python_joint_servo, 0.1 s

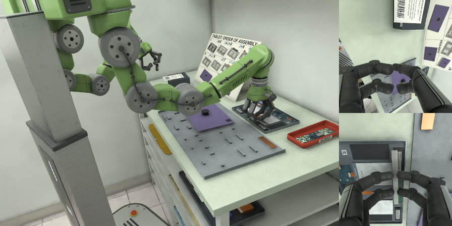R joints 26 11 47 56 117 151 -64, 522 -411 26, 0 0 -100, -91 41 0, 4, tips 19 -10 131, 18 10 131, -18 10 131, -18 -10 131. L joints 4 -27 79 88 131 163 -94, 471 131 179, 35 -34 -87, 75 -45 48, 0, tips 0 0 147, 18 -11 108, -18 -11 108, -18 11 109. Torso joints 665. Base. Camera -306 -848 540, 58 68 -45, 72 -68 -12
right.servo_j([0.452, 0.200, 0.812, 0.978, 2.047, 2.641, -1.122])
right.gripper.move(0.004)
right.move_thumb(0.019, -0.010, 0.131)
right.move_index(0.018, 0.010, 0.131)
right.move_middle(-0.018, 0.010, 0.131)
right.move_ring(-0.018, -0.010, 0.131)
left.servo_j([0.068, -0.463, 1.378, 1.538, 2.287, 2.846, -1.645])
left.gripper.move(0.000)
left.move_thumb(0.000, 0.000, 0.147)
left.move_index(0.018, -0.011, 0.108)
left.move_middle(-0.018, -0.011, 0.108)
left.move_ring(-0.018, 0.011, 0.109)
torso.move(0.665)
base.move(0.000, 0.000, 0.000)

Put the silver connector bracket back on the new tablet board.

right.servo_j([0.425, 0.353, 0.668, 0.943, 2.123, 2.550, -1.017])
right.gripper.move(0.000)
right.move_thumb(0.019, -0.005, 0.128)
right.move_index(0.018, 0.001, 0.126)
right.move_middle(-0.018, 0.001, 0.126)
right.move_ring(-0.018, -0.001, 0.126)
left.servo_j([0.068, -0.465, 1.379, 1.538, 2.287, 2.847, -1.645])
left.move_index(0.018, -0.012, 0.108)
